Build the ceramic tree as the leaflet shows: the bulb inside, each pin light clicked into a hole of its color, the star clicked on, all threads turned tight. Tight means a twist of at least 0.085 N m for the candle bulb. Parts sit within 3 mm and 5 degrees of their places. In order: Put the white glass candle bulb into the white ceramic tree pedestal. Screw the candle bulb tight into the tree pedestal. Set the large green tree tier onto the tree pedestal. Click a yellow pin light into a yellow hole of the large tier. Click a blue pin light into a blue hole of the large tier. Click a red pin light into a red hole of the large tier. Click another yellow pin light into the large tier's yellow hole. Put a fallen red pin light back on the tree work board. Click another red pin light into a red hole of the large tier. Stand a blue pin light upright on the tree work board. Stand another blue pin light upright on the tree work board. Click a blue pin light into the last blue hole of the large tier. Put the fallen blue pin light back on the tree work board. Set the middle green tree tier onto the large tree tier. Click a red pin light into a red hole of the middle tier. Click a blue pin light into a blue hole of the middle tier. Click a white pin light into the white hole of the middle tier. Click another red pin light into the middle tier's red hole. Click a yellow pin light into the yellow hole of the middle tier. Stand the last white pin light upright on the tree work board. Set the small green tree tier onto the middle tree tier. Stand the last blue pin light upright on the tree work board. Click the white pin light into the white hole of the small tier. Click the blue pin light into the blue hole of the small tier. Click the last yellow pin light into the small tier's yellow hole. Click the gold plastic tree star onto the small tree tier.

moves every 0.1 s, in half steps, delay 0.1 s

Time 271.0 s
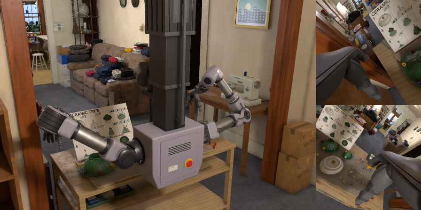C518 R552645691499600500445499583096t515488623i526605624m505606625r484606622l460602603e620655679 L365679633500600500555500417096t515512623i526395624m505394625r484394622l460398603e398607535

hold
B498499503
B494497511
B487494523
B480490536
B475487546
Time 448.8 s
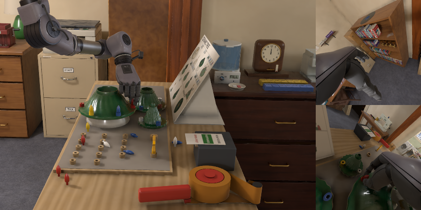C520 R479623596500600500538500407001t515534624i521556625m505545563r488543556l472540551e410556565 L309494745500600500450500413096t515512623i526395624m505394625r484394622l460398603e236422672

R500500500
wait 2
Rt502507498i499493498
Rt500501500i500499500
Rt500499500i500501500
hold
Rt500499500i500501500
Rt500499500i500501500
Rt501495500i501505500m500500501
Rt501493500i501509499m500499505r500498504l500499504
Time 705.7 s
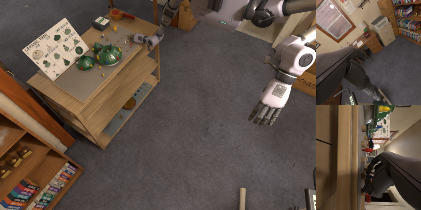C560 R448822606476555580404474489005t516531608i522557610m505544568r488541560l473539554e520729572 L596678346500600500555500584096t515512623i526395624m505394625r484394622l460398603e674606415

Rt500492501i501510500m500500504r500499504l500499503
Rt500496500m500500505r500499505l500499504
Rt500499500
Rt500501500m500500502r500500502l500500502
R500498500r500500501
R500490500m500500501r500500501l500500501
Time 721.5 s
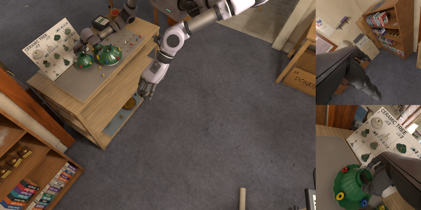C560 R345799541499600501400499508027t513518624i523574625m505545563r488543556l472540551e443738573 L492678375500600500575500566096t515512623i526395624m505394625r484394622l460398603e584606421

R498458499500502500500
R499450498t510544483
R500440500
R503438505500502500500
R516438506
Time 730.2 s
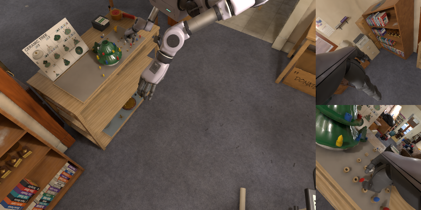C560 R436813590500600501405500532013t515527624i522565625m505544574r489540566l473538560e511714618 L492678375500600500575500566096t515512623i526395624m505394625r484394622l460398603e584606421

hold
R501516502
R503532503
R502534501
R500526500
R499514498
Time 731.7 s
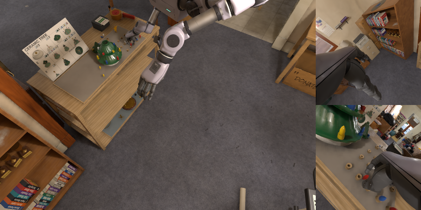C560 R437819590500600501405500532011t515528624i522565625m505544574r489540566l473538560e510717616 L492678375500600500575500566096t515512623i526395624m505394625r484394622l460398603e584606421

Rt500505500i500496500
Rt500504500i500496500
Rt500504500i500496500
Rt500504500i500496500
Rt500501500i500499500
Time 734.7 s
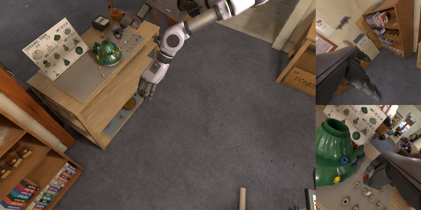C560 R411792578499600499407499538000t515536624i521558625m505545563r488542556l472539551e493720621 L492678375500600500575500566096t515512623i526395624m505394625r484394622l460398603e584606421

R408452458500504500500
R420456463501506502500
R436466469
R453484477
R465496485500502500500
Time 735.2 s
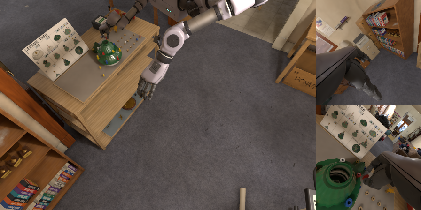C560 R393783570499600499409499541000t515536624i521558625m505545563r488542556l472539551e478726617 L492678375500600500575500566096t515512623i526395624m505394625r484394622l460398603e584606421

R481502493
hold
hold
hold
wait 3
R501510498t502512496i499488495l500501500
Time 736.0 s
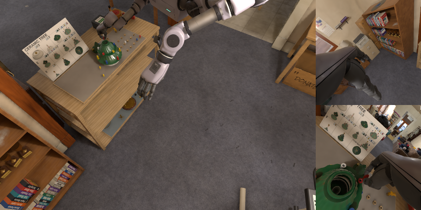C560 R389783569499600499409499542000t515536624i521558625m505545563r488542556l472539551e474728614 L492678375500600500575500566096t515512623i526395624m505394625r484394622l460398603e584606421

R503518497t503513496i499487495r500501500
R503520497t503514495i499486495
R502516499
R500514500
R500510500
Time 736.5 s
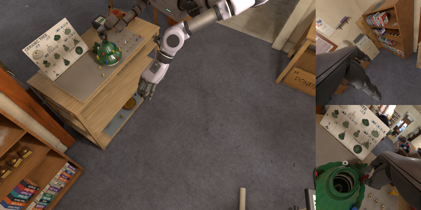C560 R390787568499600499409499542000t515537624i521558625m505545563r488543556l472540551e476730611 L492678375500600500575500566096t515512623i526395624m505394625r484394622l460398603e584606421

R500508500
hold
hold
hold
R502504499
R502508499
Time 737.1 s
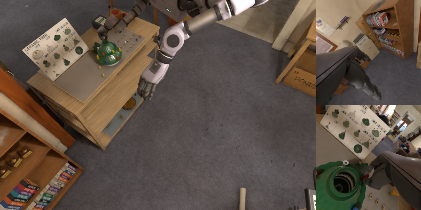C560 R390788568498600499409499541000t514537624i521558625m505545563r488543556l472540551e476730611 L492678375500600500575500566096t515512623i526395624m505394625r484394622l460398603e584606421

R504510499
R506510498
R504510499
R504512499
R504512499
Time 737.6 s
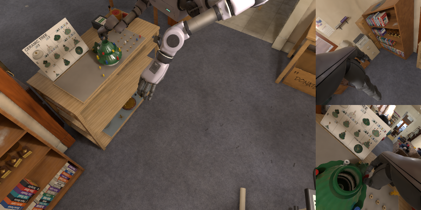C560 R390788568498600499409498541000t514538624i521558625m505545563r488543556l472540551e477731610 L492678375500600500575500566096t515512623i526395624m505394625r484394622l460398603e584606421

R504512499
hold
R504510499
hold
hold
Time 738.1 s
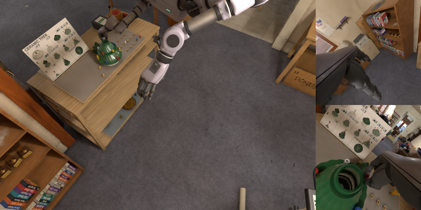C560 R390789568498600499409498541000t514538624i521558625m505545563r488543556l472540551e477731609 L492678375500600500575500566096t515512623i526395624m505394625r484394622l460398603e584606421

hold
R502504499t505512496i499486494
R502500499
R500498500
R499498502
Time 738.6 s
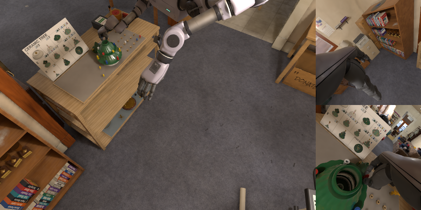C560 R390789568498600499409499541000t515537624i521558625m505545563r488543556l472540551e477731610 L492678375500600500575500566096t515512623i526395624m505394625r484394622l460398603e584606421

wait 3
Rt502507498i500493498
Rt500499500i500499500
Ri500501500
hold
Rt501500500i500501500
Rt500499500i500501500
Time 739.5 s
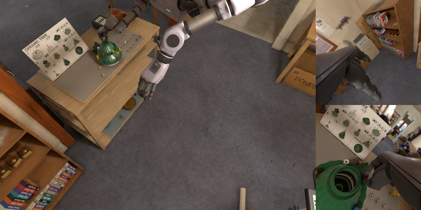C560 R390789568499600499409499542003t515534624i522560625m505545563r488543556l472540551e476731610 L492678375500600500575500566096t515512623i526395624m505394625r484394622l460398603e584606421

Rt500495500i500505500m500500501
Rt501491500i501508500m500499505r500498504l500499504
Rt501493500i501506500m500500506r500499505l501497505
Rt500496500i500502500m500500506r500499505l501498506
Rm500500506r500499505l500499504
Rm500499505r500499505l500500503
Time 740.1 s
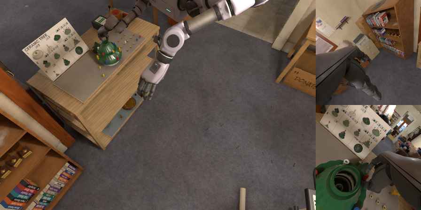C560 R390789568499600499409499542014t515527624i522566625m505544570r488542562l473538557e476731610 L492678375500600500575500566096t515512623i526395624m505394625r484394622l460398603e584606421

R503492505500502500500r500498504l500500502
R507476517500504500500i500501500
R520476538500510500500m500500501l500500501
R536498559500516500500
R560524577502524499500
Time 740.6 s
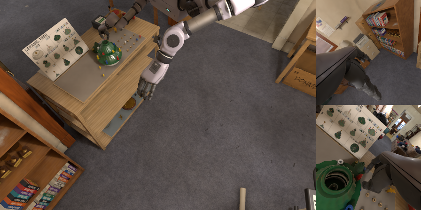C560 R394786575498600499412499548014t515526624i522566625m505543574r489540566l473538559e477724619 L492678375500600500575500566096t515512623i526395624m505394625r484394622l460398603e584606421

R575538586502528499500
R587544585499532498500
R593544579499534498500
R600544566499534498500
R606546555499532498500
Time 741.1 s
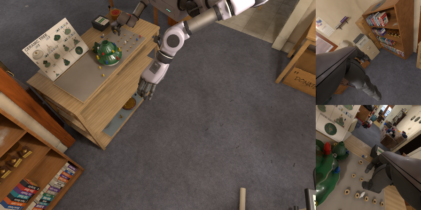C560 R414795594499600500427499568014t515526624i522566625m505544574r489540566l473538559e488715627 L492678375500600500575500566096t515512623i526395624m505394625r484394622l460398603e584606421

R609548545502532499500
R609546535502530499500
R601540521499528498500
R588534514499524498500
R568532505500520500500
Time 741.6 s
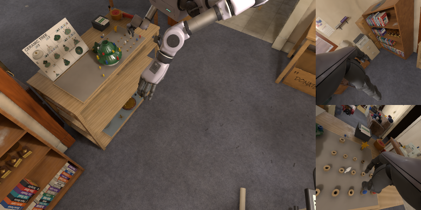C560 R441807604500600500448500585014t515526624i522566625m505544574r489540566l473538559e510713620 L492678375500600500575500566096t515512623i526395624m505394625r484394622l460398603e584606421

R548534502500514500500
R527528499
R510514499499502498500
hold
hold
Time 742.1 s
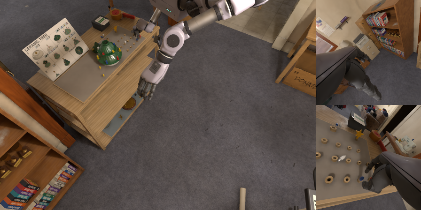C560 R450813604500600500455500590014t515526624i522566625m505544574r489540566l473538559e517714614 L492678375500600500575500566096t515512623i526395624m505394625r484394622l460398603e584606421

hold
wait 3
R499516502
R499532502
R498534501
R500526500
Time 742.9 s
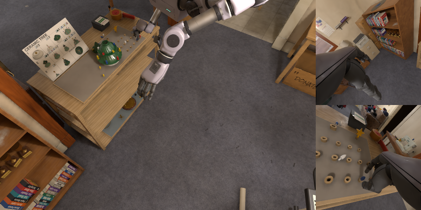C560 R450816604500600500455500589014t515526624i522566625m505544574r489540566l473538559e516716613 L492678375500600500575500566096t515512623i526395624m505394625r484394622l460398603e584606421

R500516500
hold
R500500500
hold
hold
hold
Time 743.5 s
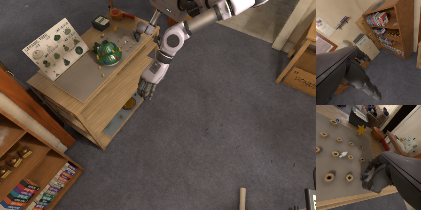C560 R450819604500600500455500589014t515526624i522566625m505544574r489540566l473538559e515718612 L492678375500600500575500566096t515512623i526395624m505394625r484394622l460398603e584606421

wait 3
Rt500504500i500498500
Rt500505500i499496500
Rt500505500
Rt500504500i499496500
Rt500504500i500496500
Rt500504500i500496500
Rt500504500i500496500
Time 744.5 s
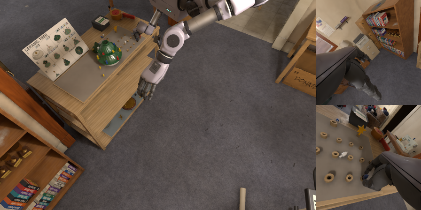C560 R450819604500600500455500589005t515533624i522561625m505544574r489540566l473538559e515718612 L492678375500600500575500566096t515512623i526395624m505394625r484394622l460398603e584606421

Rt500504500i499496500
Rt501502499i500498499
Rt501506498i500494498m500500498r500501499l500500499
Rt501510496i499491496m500500497r500500497l500500497
Rm500500497
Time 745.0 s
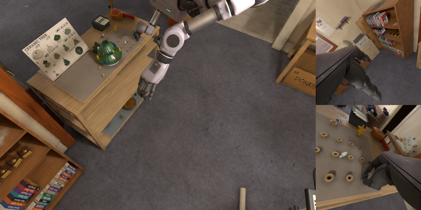C560 R450819604500600500455500589001t515535624i521559625m505544574r489540565l473538559e515718612 L492678375500600500575500566096t515512623i526395624m505394625r484394622l460398603e584606421

Ri499491497m500500497r500500497
Rm500500497r500500497l500500498
Rt503508498m500500497l500500498
Rm500500497r500500497l500500498
Rm500500497r500501497l500500498
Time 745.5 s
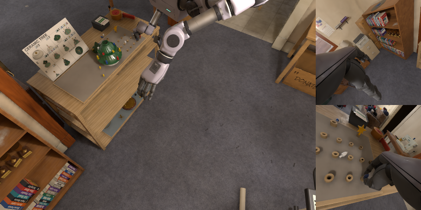C560 R450819604500600500455500589000t513537623i521558625m505544569r489540561l473538555e515718612 L492678375500600500575500566096t515512623i526395624m505394625r484394622l460398603e584606421

hold
Rm500500497r500501498l500501498
hold
R500494500
R500482500m500501498r500501499l500501499
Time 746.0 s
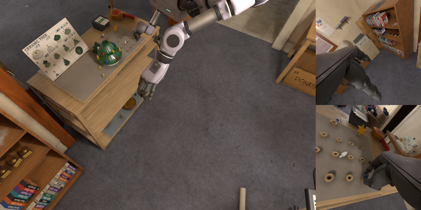C560 R450819604500600500455500589000t514536624i521558625m505544564r488541557l473539552e515718612 L492678375500600500575500566096t515512623i526395624m505394625r484394622l460398603e584606421

R500470500
R502462501
R502470499
R502484499
hold
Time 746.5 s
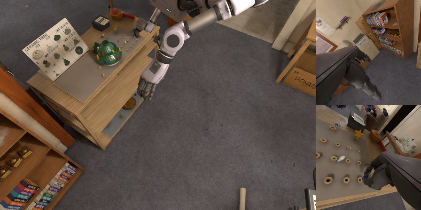C560 R450812604500600500455500589000t514536624i521558625m505545563r488542556l472539552e517714614 L492678375500600500575500566096t515512623i526395624m505394625r484394622l460398603e584606421

R500500500
hold
R492494494500498500500
R480480480501494502500
R466468466501490502500
R454462450500486500500t504508498i499491497r500501499l500501499
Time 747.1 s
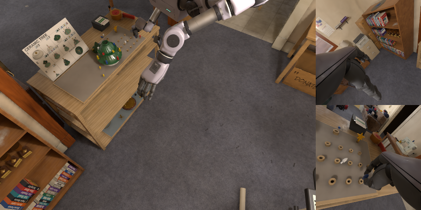C560 R446808601500600500452500588000t514536624i521558625m505545563r488542556l472539552e516715614 L492678375500600500575500566096t515512623i526395624m505394625r484394622l460398603e584606421

R440456437500480500500
R432452431501478502500
R426448424501476502500
R421448420499474502500
R424448423499474502500
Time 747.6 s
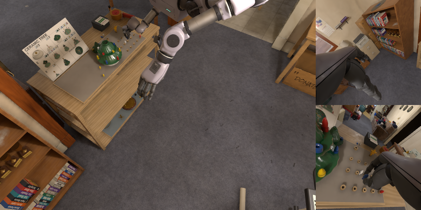C560 R431797585499600500437499578000t515536624i521558625m505545563r488543555l472540551e512721609 L492678375500600500575500566096t515512623i526395624m505394625r484394622l460398603e584606421

R425446427501476502500
R433450435501480502500
R441456443499482502500t501508498i499492497
R453468455498484501500
R464484466500488500500
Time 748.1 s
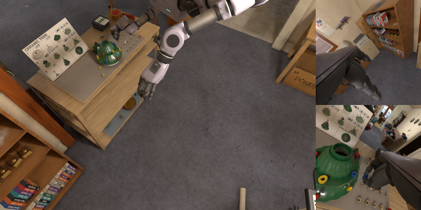C560 R412784566498600499423499563000t515536624i521558625m505545563r488543555l472540551e500733598 L492678375500600500575500566096t515512623i526395624m505394625r484394622l460398603e584606421

R477496477t502508498
hold
hold
R500500500
hold
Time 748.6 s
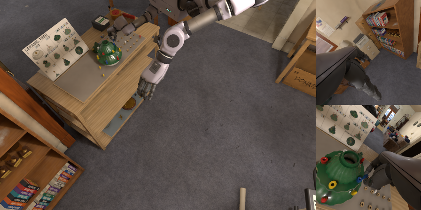C560 R410783564498600499421499561000t514536624i521558625m505545563r488543555l472540551e498735596 L492678375500600500575500566096t515512623i526395624m505394625r484394622l460398603e584606421

hold
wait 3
R500508500t503511497i499490496
R499516498t503511496i499489495
R497518497t503512496i499488495
R497516497
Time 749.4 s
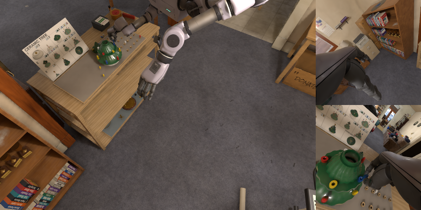C560 R409785563498600499421499561000t515536624i521558625m505545563r488543555l472540551e498735595 L492678375500600500575500566096t515512623i526395624m505394625r484394622l460398603e584606421

R498514499
R500510500
R500506500t503510497i499490497
Rt503508498i499492498
Rt503510497i499490497
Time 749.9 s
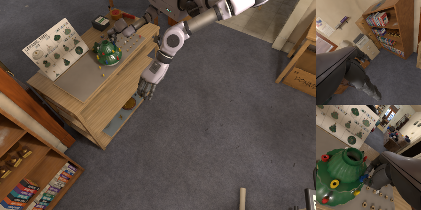C560 R409788563497600499421498561000t514536624i521558625m505545563r488543555l472540551e498736594 L492678375500600500575500566096t515512623i526395624m505394625r484394622l460398603e584606421

Rt503511497i499488496
Rt503513496i499486495
R500504500t504514495i499486494
R498506501
R500508500
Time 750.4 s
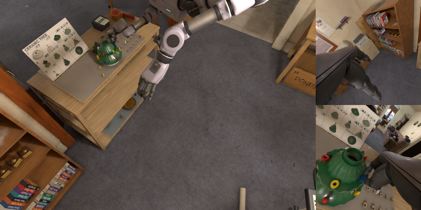C560 R409788563497600499421498561000t514536624i521557625m505545563r488543555l472540551e497736594 L492678375500600500575500566096t515512623i526395624m505394625r484394622l460398603e584606421

R499508498
R501510498
hold
R500510500
R500510500
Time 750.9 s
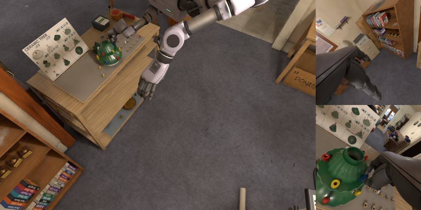C560 R409789563498600499421498561000t514536624i521557625m505545563r488543555l472540551e497736594 L492678375500600500575500566096t515512623i526395624m505394625r484394622l460398603e584606421

hold
R500508500
hold
hold
hold
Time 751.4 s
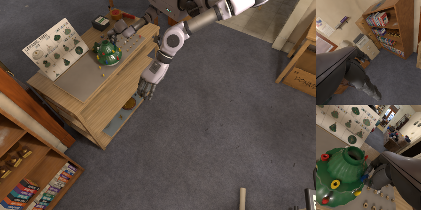C560 R408789563497600499421498561000t514536624i521556625m505545563r488543555l472540551e497736594 L492678375500600500575500566096t515512623i526395624m505394625r484394622l460398603e584606421

R500504500
R500500500
R501498502
R501498502
R501498502t504512496i499489496
Rt504510497i499491497
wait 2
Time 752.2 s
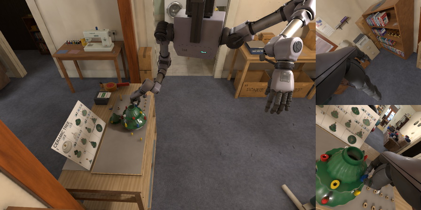C543 R448740514498600498401499514000t515536624i521557625m505545563r488543555l472540551e509686586 L614628393500600500532500595096t515512623i526395624m505394625r484394622l460398603e671556479

Rt502505499i500495499
Rt499500500i500499500
Ri500501500
Rt500499500
Ri500501500
Rt501499500i500501500
Rt501495499i501505499m500500501
Rt501493500i501507500m500499505r500498505l500499504
Rm500500506r500499505
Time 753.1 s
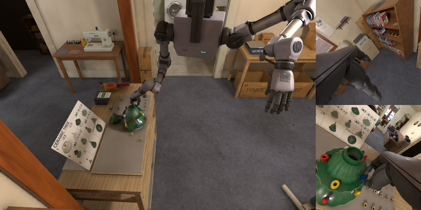C543 R448739514498600498401499514005t514533624i522560625m505545563r488543555l472540551e509686586 L614628393500600500532500595096t515512623i526395624m505394625r484394622l460398603e671556479

Rm500500506r500499505l500499504
R498490506t500499500m500500506r500499505l500499504
R494474515500504500500m500499505r500499505l500499504
R478472536500514500500m500499504r500499504l500499504
R460486556500526500500l500499502
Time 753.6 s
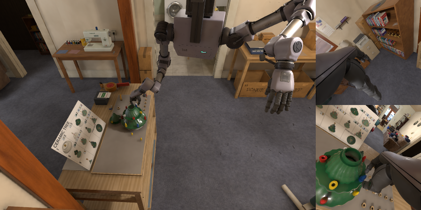C543 R447736516498600498401499516013t515527624i522566626m505544573r489541564l473538558e505684589 L614628393500600500532500595096t515512623i526395624m505394625r484394622l460398603e671556479

R441502573500538500500m500500501r500499501
R424512581501546498500
R414518581502548499500
R407518577502550499500
R399520568502552499500
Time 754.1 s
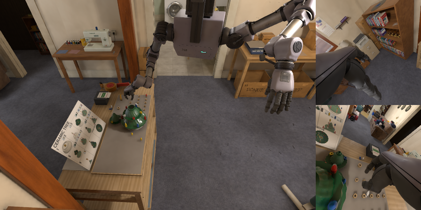C543 R429738536498600499414499551013t515527624i522566626m505543574r489540566l473538559e473670600 L614628393500600500532500595096t515512623i526395624m505394625r484394622l460398603e671556479

R387520557502552499500
R383524543501550498500
R379528534500552500500
R386540523500550500500
R401558515501548498500
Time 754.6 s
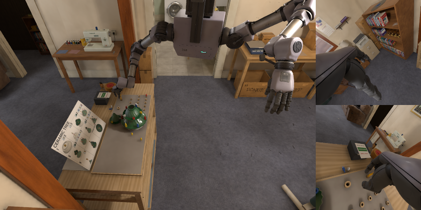C543 R399745548499600500446500584013t515527624i522566626m505543574r489540566l473538559e452663588 L614628393500600500532500595096t515512623i526395624m505394625r484394622l460398603e671556479

R428572508501544498500
R457578499502538501500
R485574496502528501500
R500562494502518501500
R505544495
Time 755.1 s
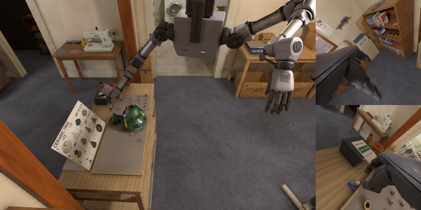C543 R385761550501600500476500597013t515527624i522566626m505543574r489540566l473538559e453676565 L614628393500600500532500595096t515512623i526395624m505394625r484394622l460398603e671556479

R505522495499502502500
R504508499
hold
hold
hold
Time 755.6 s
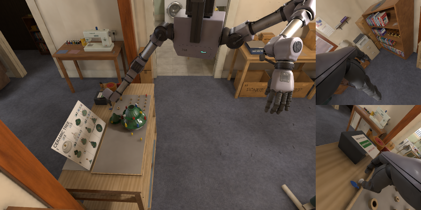C543 R385766549500600500480500598013t515527624i522566626m505543574r489540566l473538559e455678558 L614628393500600500532500595096t515512623i526395624m505394625r484394622l460398603e671556479

hold
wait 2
R501516496500508500500
R500530494500514500500
R500532492500512500500
R501524498
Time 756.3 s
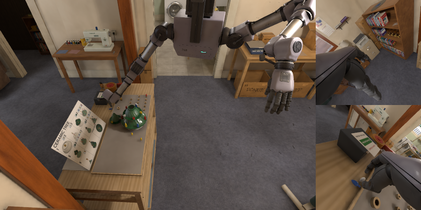C543 R385770549500600499485501599013t515527624i522566626m505543574r489540566l473538559e455679551 L614628393500600500532500595096t515512623i526395624m505394625r484394622l460398603e671556479

R502514501502500501500
hold
R500500500
hold
hold
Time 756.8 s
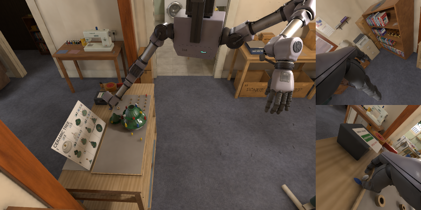C543 R385773549500600500487500599013t515527624i522566626m505543574r489540566l473538559e454679543 L614628393500600500532500595096t515512623i526395624m505394625r484394622l460398603e671556479

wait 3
Rt500503500i500496500
Rt500504500i500495500
Rt500504500i500494500
Rt500504500i500494500
Rt500504500i500494500
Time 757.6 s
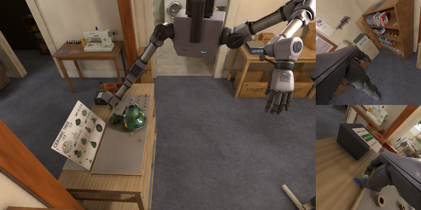C543 R386773549500600500487500599005t515531624i522560626m505543574r489540566l473538559e454679543 L614628393500600500532500595096t515512623i526395624m505394625r484394622l460398603e671556479

Ri500494500
Rt500504500
Rt500503499i499495498
Rt501508497i499492496m500500497r500501498l500500498
Rt501510496i499490495r500500497
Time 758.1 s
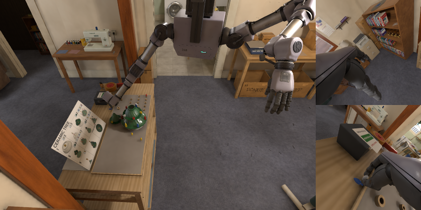C543 R386773549500600500487500599002t515533625i521556626m505543574r489540566l473538559e454679543 L614628393500600500532500595096t515512623i526395624m505394625r484394622l460398603e671556479

Rt502510497m500500497l500500497
Ri499490497m500500497r500500497
Rm500500497r500500497l500500498
Rm500500497l500500498
Rm500500497r500500497l500500498
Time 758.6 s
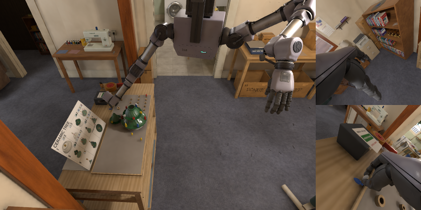C543 R386773549500600500487500599001t514534624i521556626m505543569r489540561l473538556e454679543 L614628393500600500532500595096t515512623i526395624m505394625r484394622l460398603e671556479

R500494500
R500482500i499490496m500500497r500501497l500501498
R499470502
R499462502m500500497r500501498l500501498
R502468501
